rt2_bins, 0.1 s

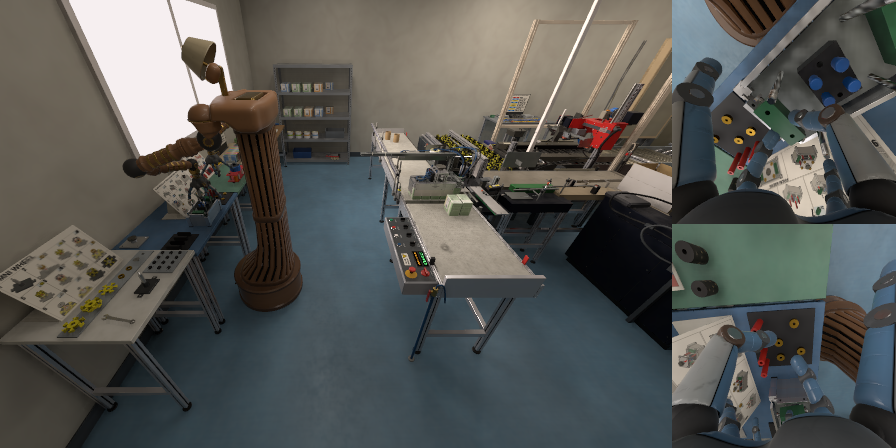R 409 -391 197, 0 1 -100, -65 76 0, 37, tips 0 -28 179, 144 0 160, 0 29 179, -144 0 160. L 411 -89 137, 2 -10 -99, -9 99 -10, 24, tips 0 22 178, 115 0 177, 0 -21 178, -115 0 177. Base. Camera -602 1650 1101, -1 -82 -58, -100 1 0

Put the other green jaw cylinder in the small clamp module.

0 128 128 128 128 128 128 206 128 128 128 128 128 128 128 128 128 128 128 128 129 128 128 128 128 128 243 128 128 128 128 128 128 128 128 128 128 128 128 128 128 128
